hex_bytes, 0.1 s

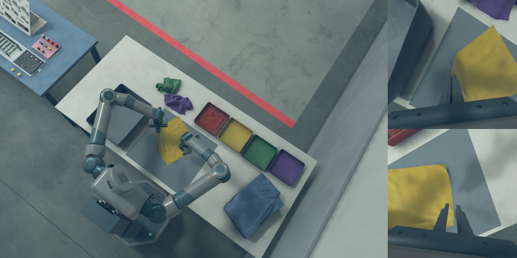R 30 2079 573, -6 99 -9, 33 -7 -94, 22. L -163 2092 736, -6 100 -7, 100 7 6, 2. Base. Camera 2976, 5 94 34, 100 -5 0

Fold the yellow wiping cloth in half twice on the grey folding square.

7C38117F880D83171EC807E37B383A7ED817837FFF800800800
